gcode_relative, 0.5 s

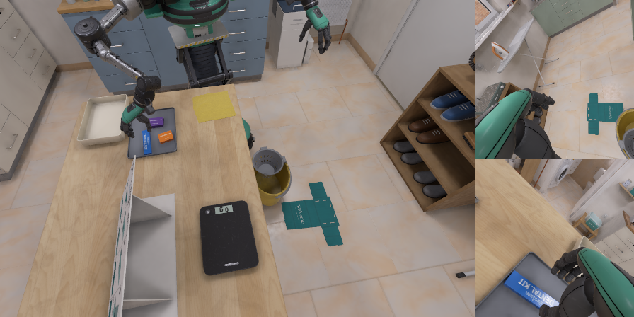R 502 -416 955, 1 0 -100, -6 -100 -1, 52, tips 15 13 124, 21 80 125, 4 80 125, -12 81 122, -27 83 109. L 441 380 1091, 0 0 -100, -95 -31 0, 96, tips 15 12 123, 21 -106 124, 4 -106 125, -13 -107 121, -28 -103 103. Base. Camera 1208 -271 1657, -52 20 -83, 38 92 -2

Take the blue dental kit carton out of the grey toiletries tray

T1 G91 G1 X-2.1 Y2.8 Z-21.6 A0.0 B0.0 C-2.6 S51.8
